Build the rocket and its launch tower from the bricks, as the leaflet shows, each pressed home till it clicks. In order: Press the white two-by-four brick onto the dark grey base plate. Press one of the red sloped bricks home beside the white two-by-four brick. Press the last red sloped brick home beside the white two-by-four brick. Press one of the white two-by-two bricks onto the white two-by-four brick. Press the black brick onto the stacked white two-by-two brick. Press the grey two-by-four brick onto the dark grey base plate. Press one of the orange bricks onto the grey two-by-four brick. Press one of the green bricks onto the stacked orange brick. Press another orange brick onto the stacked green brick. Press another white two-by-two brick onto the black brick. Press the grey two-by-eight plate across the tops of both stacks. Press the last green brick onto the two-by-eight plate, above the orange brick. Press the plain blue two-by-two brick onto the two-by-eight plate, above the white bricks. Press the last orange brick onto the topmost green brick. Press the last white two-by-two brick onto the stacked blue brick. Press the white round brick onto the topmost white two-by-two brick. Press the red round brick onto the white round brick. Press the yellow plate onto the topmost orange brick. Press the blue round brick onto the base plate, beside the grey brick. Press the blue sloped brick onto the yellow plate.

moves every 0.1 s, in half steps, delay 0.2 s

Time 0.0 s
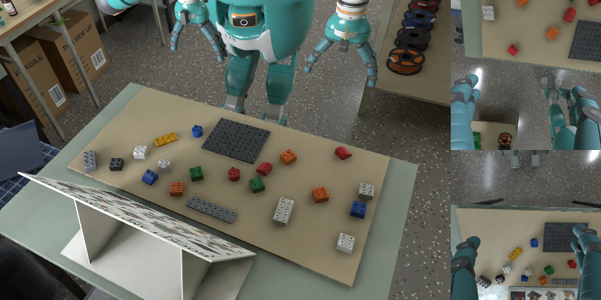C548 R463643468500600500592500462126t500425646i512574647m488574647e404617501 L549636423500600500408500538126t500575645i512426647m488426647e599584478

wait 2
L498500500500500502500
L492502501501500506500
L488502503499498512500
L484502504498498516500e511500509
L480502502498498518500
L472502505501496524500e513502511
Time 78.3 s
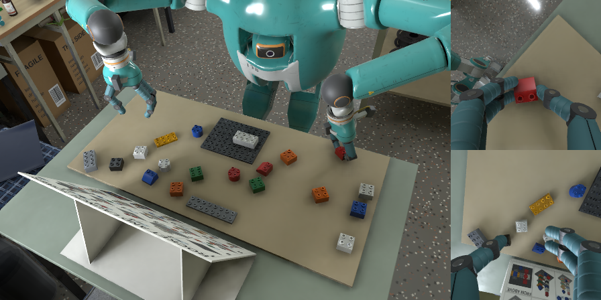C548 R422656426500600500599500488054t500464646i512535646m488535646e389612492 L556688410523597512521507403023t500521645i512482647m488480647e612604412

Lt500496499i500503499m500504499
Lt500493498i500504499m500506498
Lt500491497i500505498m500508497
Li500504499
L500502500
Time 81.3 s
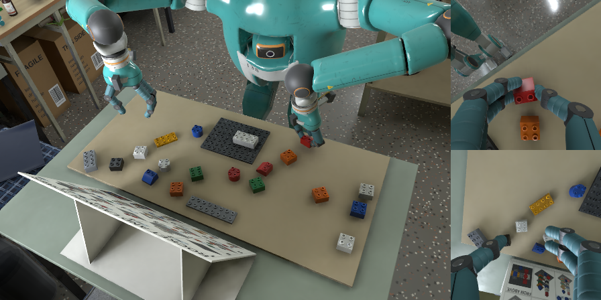C548 R422656426500600500599500488054t500464646i512535646m488535646e389612492 L534684419518597518545508411016t500517645i512487645m488481647e593603404

L452498518500484502500t500498500i500499501
L454500518500484500500
L456502516500484500500t500498500m500505499
L456500516500482502500t500499499i500499500m500504499
L456498520502482502500i500498500m500503499
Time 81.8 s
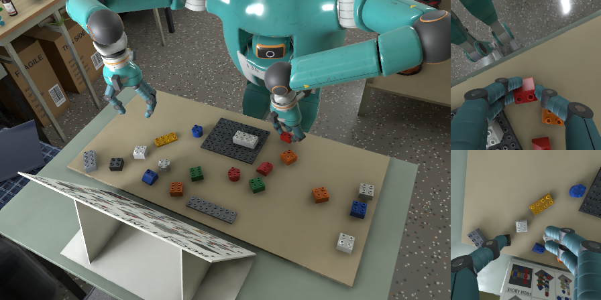C548 R422656426500600500599500488054t500464646i512535646m488535646e389612492 L521684424514597521558509419017t500518645i512487646m488481647e582602401

L454498522502484502500
L452500522500486502500t500499500e456498499
L452502518500490502500t500497500
L455502514500494500500t500496499i500502500m500504499
L461504513
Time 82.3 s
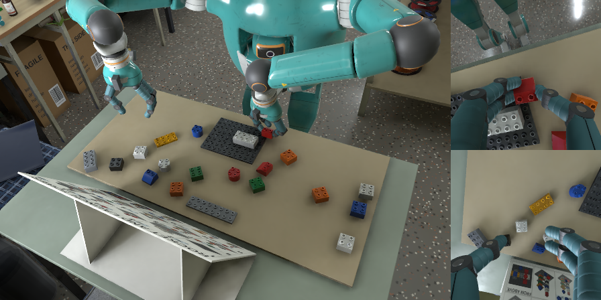C548 R422656426500600500599500488054t500464646i512535646m488535646e389612492 L508684429510597524570510430018t500519645i512486646m488482647e571603400

L467500510t500497499i500501500
L475500509t500498499
L485500506t500499500i500499500m500503499
hold
Lt500499500i500499500
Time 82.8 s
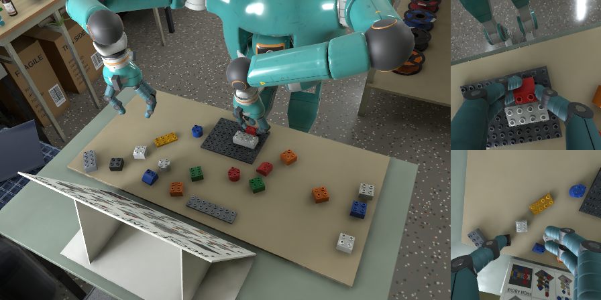C548 R422656426500600500599500488054t500464646i512535646m488535646e389612492 L498684432510597524572510431017t500518645i512487646m488481647e561604400

Li500499500
hold
L500502498t500495499i500501500m500504499
L500504496498498500500t500492497i500504499m500506498e498494502
L497506494t500491496i500505498m500508497
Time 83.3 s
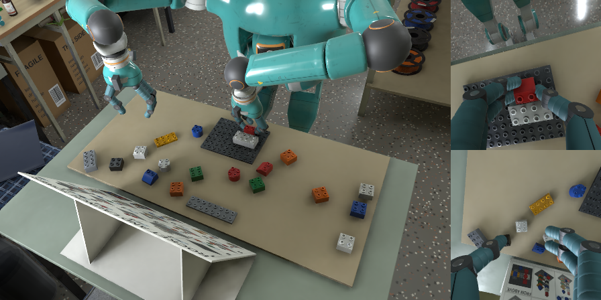C548 R422656426500600500599500488054t500464646i512535646m488535646e389612492 L497684433509597524572510431018t500519646i512486646m488482647e560604400

L497504494498498500500t500492497
L498504496t500494498i500502499m500509497
Lm500510497
Lt500493498i500501500m500511497
hold
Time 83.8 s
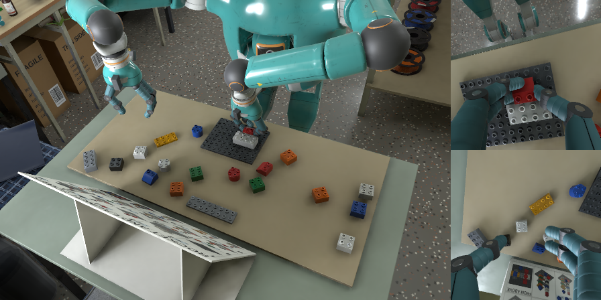C548 R422656426500600500599500488054t500464646i512535646m488535646e389612492 L496685432509597523573509432014t500516645i512490644m488481647e559604401

Lt500494498
L500504500500500502500m500510497
L500510500502502504500t500495498m500509497
L502512498502502504500t500495498i500499500
L502510498i500499501m500508498
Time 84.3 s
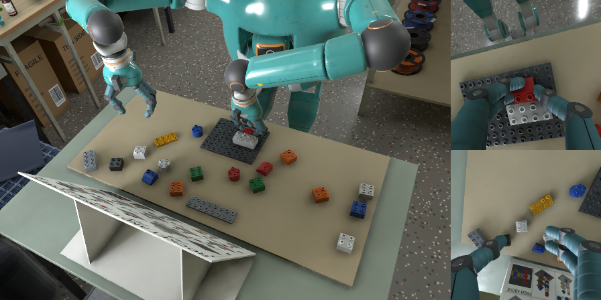C548 R422656426500600500599500488054t500464646i512535646m488535646e389612492 L496686432508597523573510432014t500517645i512491644m488481648e560604401

Lm500509498
L500506500t500494498i500502500m500510497
hold
hold
hold
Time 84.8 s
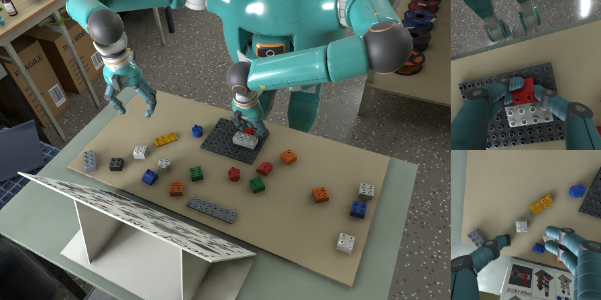C548 R422656426500600500599500488054t500464646i512535646m488535646e389612492 L496687431507597524572512432014t500516644i512489645m488481647e561605400

hold
L500502498t500498500i500496501m500505499
L500498500t500501501i500495501m500501500
L500498500t500507501i500489502m500496500
L500496502t500511500i500487501m500494499
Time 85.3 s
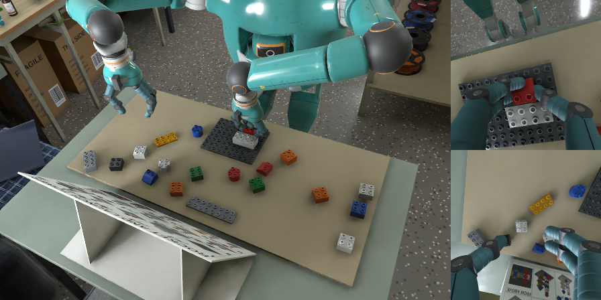C548 R422656426500600500599500488054t500464646i512535646m488535646e389612492 L496687432507597524572512432014t500516644i512491645m488480647e561605400

L500488500i500489501
L502478500t500503500i500496500m500501499
L500472500t500500501i500497501m500501500
L500474502500502500500t500497501i500502500m500504500
L500484502492510503500t500499500i500501500m500502500
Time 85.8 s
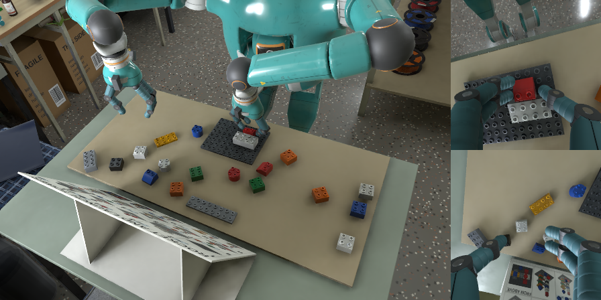C548 R422656426500600500599500488054t500464646i512535646m488535646e389612492 L497683431507597524572511432033t500526645i512477646m488475647e561604400

L500494500483518508500t500492498i500508498m500507498
L498498500479522509500t500495500i500505500m500505500
L500498502479522509500
L500498502479520509500t500497501i500503501m500503501e495476509
L500500502483518508500t500496500i500504500m500504500
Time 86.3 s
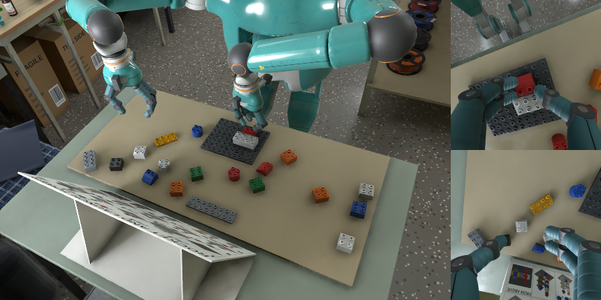C548 R422656426500600500599500488054t500464646i512535646m488535646e389612492 L496680431504599511562506422021t500520645i512482646m488481646e561600401

L500500500491510505500t500495500i500505500m500505500
Lt500495500i500505500m500505500
L500500500t500495500i500505500m500505500
Lt500496499i500503499m500503499
Lt500490496i500508497m500508497
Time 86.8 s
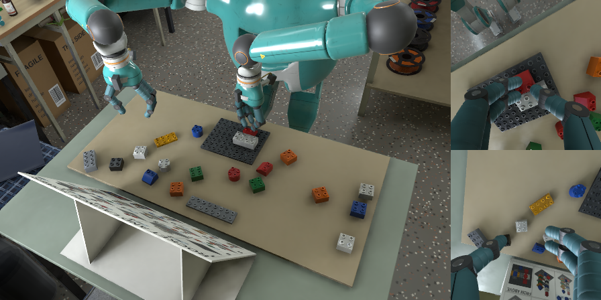C548 R422656426500600500599500488054t500464646i512535646m488535646e389612492 L496680431500600500553500415010t500514645i512487647m488487647e561596403

Lt500498499i500502499m500502499
Lt500495498i500504499m500504499
L500508500t500505503i500496502m500496502
L500516500t500500501i500500501m500500501
L500516500t500504502i500497501m500498501
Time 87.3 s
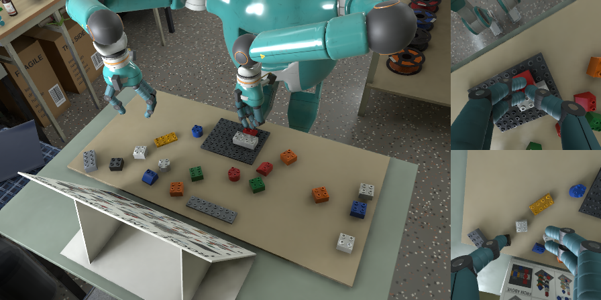C548 R422656426500600500599500488054t500464646i512535646m488535646e389612492 L496680431500600500553500415000t500507643i512493645m488492645e561596403

L502516500
L502516502m500498501
hold
L502514500
L502516500
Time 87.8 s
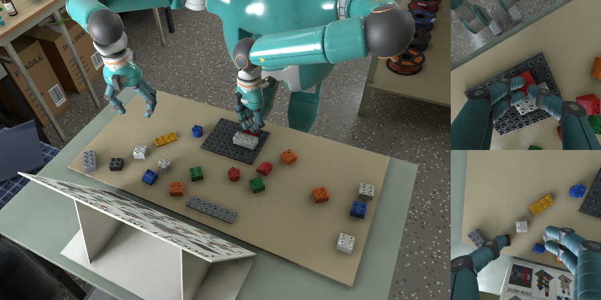C548 R422656426500600500599500488054t500464646i512535646m488535646e389612492 L496683431499600500553500416003t500510645i512490646m488491646e560598402

hold
Lt500498499i500502499m500501500
Lt500495498i500504498m500503499
L502518500t500494498
Lt500494498i500504498m500504499
Lt500496499i500504499m500503500
hold
Lt500499500i500502500m500500501
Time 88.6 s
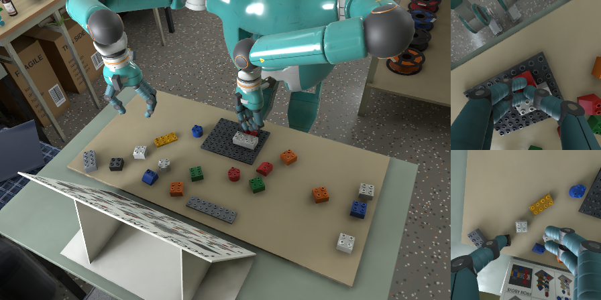C548 R422656426500600500599500488054t500464646i512535646m488535646e389612492 L496683431499600500553500415000t500505642i512493644m488494644e560598402

L506512497500500498500t500500501i500501500m500499502
Lt500501501i500500501
Lt500502502i500499501m500498503
L506508497t500503502m500497503
L506502497t500504502i500499500
L506498497t500505502i500498501m500496503
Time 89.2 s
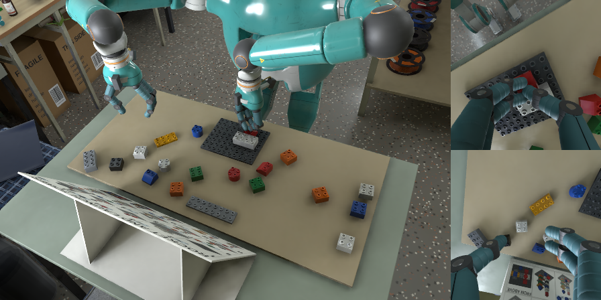C548 R422656426500600500599500488054t500464646i512535646m488535646e389612492 L496683432498600500553501415000t500504642i512494645m488496643e560598402

L504494500
L500490500
L498486500t500503501i500499500m500498501
L498482500t500503501i500498500m500498501
R500500500 L500500500
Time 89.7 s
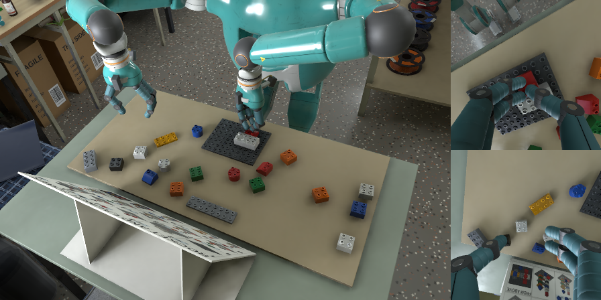C548 R422656426500600500599500488054t500464646i512535646m488535646e389612492 L497682431500600500553500415000t500508644i512492646m488493646e561598402

hold
Lm500499500
hold
hold
L500488500500498500500
L502476498502492500500
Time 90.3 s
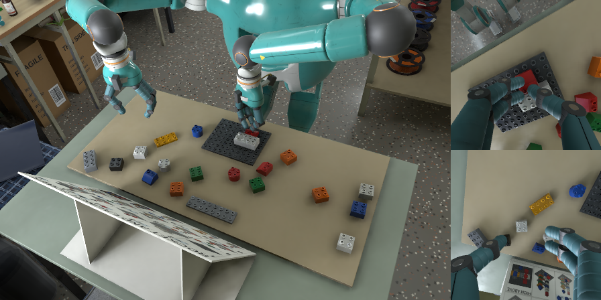C548 R422656426500600500599500488054t500464646i512535646m488535646e389612492 L496681431500600500553500415004t500511645i512490646m488490647e561597402

L501476494504482500500
L501484490504472501500t500502500i500498500m500498500
L502490482506466501500
L505494475506464501500t500504500i500496500m500496500
L507496473506464499500e524496499
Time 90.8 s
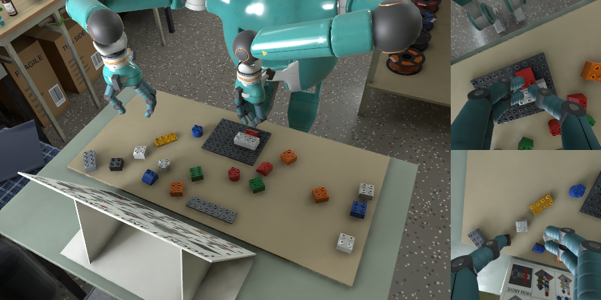C548 R422656426500600500599500488054t500464646i512535646m488535646e389612492 L497676430499600502564502423005t500511645i512490646m488490647e563596403

L509498473506464499500t500504500i500496500m500496500
L508498471506464501500t500503500i500496500m500496500
L508500471508464501500t500504500i500496500m500496500
L506500471506464501500t500504500i500496500m500496500
L507502473506466499500t500504500i500496500m500496500
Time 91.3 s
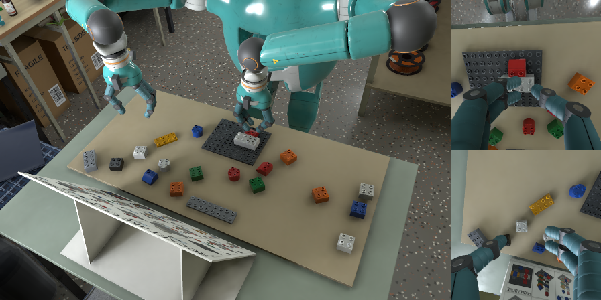C548 R422656426500600500599500488054t500464646i512535646m488535646e389612492 L498675423497600508586507449014t500517646i512485646m488485647e570596402

L506502471506464499500t500504500i500496500m500496500e518498502
L506500471506464501500t500504500i500496500m500496500
L508498471506464501500t500504500i500496500m500496500
L508498471506464501500t500504500i500496500m500496500
L508500469506464499500t500504500i500496500m500495500
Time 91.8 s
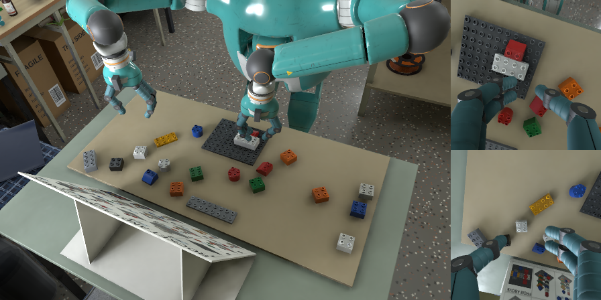C548 R422656426500600500599500488054t500464646i512535646m488535646e389613492 L500675415493599512598509482026t500522646i512479646m488479647e576597402

L508500471506466499500t500503500i500496500
L506500471506466501500t500503500i500496500m500496500
L506500471506464501500e516498502
L508502471506464501500
L508502471506464501500t500501500
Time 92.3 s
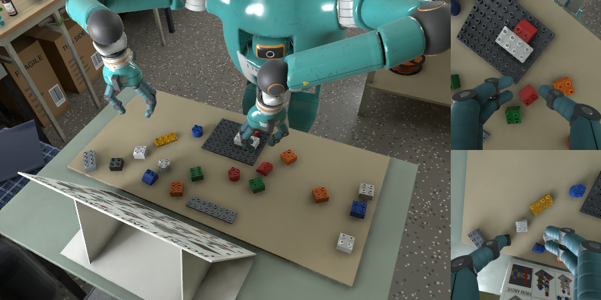C548 R422656426500600500599500488054t500464646i512535646m488535646e389612492 L502675407488598515598510517037t500527646i512474647m488474647e582598402

L505510479508464499500
L502512486506464499500
L501518492504468501500
L502522498504474501500e504502501
L500528500504484500500
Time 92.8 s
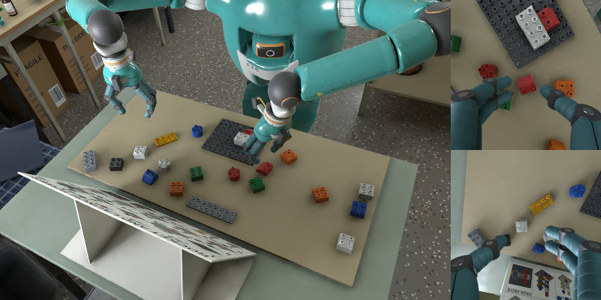C548 R422656426500600500599500488054t500464646i512535646m488535646e389612492 L504677401482597516586508550040t500529646i512472647m488472647e585599402

L498526500
L498516500
hold
hold
hold
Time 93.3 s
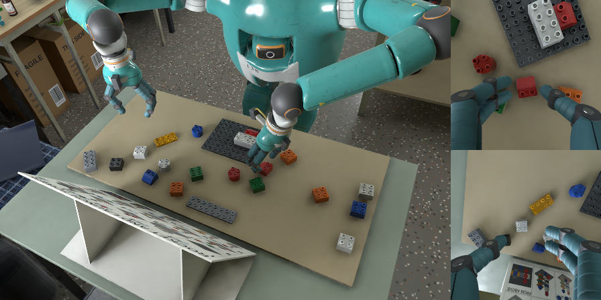C548 R422656426500600500599500488054t500464646i512535646m488535646e389613492 L503683400480597516579506561040t500529646i512472647m488472647e585601402

L500490500496514502500
L498482500493532507500
L498488500489550509500
L500498500485566510500e502506498
L500500500483580512500
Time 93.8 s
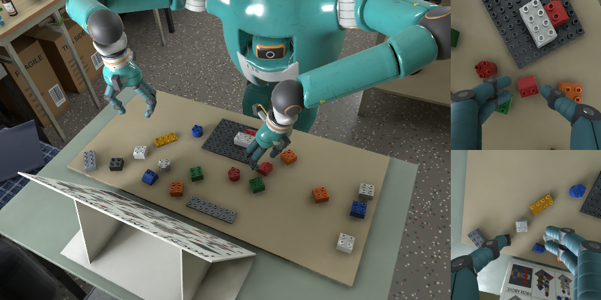C548 R422656426500600500599500488054t500464646i512535646m488535646e389613492 L503680400479597516588511546040t500529646i512472647m488472647e586601402

L498500500482586514500
L500502500482588514500e504514498
L502500498482590514500
L502500500482590514500
L500498500480590515500e504512498
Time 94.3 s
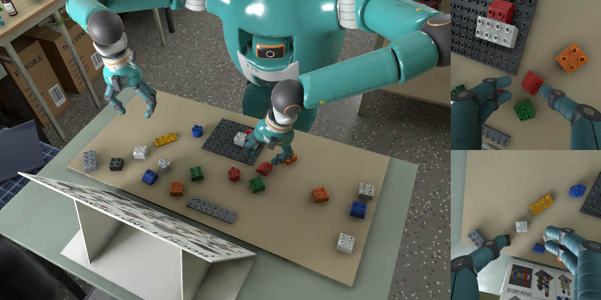C548 R422657426500600500599500488054t500464646i512535646m488535646e389612492 L503681400479597516592525469040t500529646i512472647m488472647e587604401

L500500500480590515500
L498500500482590514500e502508498
L498502500482590514500
L498500500482590514500
L500502500482582514500e502510498
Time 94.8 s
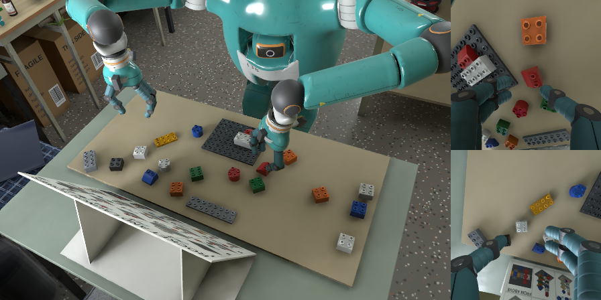C548 R422656426500600500599500488054t500464646i512535646m488535646e389612492 L503680400480597516532522408040t500529646i512472647m488472647e588608401

L500500500483572512500t500499500m500501500
L502504500489556509500i500501500
L500510500493540507500
L500514500496520502500
L500512500
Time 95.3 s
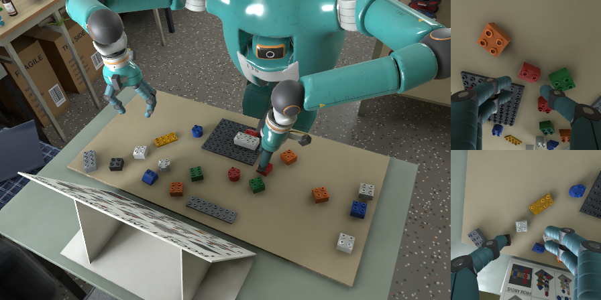C548 R422656426500600500599500488054t500464646i512535646m488535646e389612492 L503681400479597516466508406039t500528646i512472647m488473647e588611400

hold
hold
L500500500
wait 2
L500504500
L500508500t500499500m500501500
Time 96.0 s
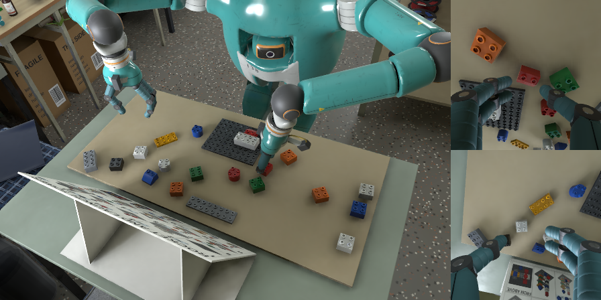C548 R422656426500600500599500488054t500464646i512535646m488535646e389613492 L503683400480597516461507408038t500528646i512473647m488473647e588613400

L498512500i500501500
L496514500
L498516498
L500516498
L500512500
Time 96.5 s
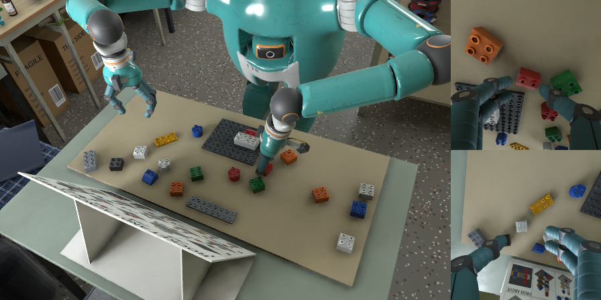C548 R422656426500600500599500488054t500464646i512535646m488535646e389613492 L503686400480597516461507408037t500527646i512473646m488474647e588614400

L500508500e498496500
hold
hold
hold
Lt500498500i500501500m500501500
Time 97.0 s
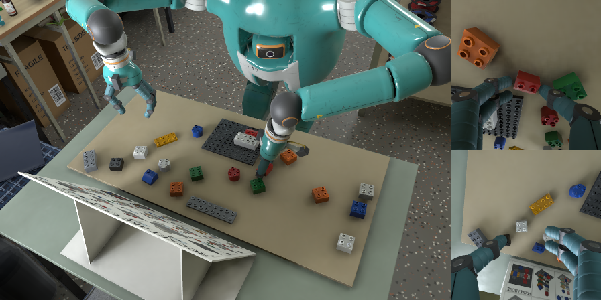C548 R422656426500600500599500488054t500464646i512535646m488535646e389612492 L503688400480597516461507408037t500527646i512473646m488474647e587614399

L500500498t500495498i500504499m500504499
Lt500498500i500501500m500501500
Lt500496499i500503499m500504499
Lt500500501i500500501m500501500
Lt500496499i500503499m500503499
Lt500497501i500504501m500504501
Lt500496500
Lt500497501i500504501m500503501
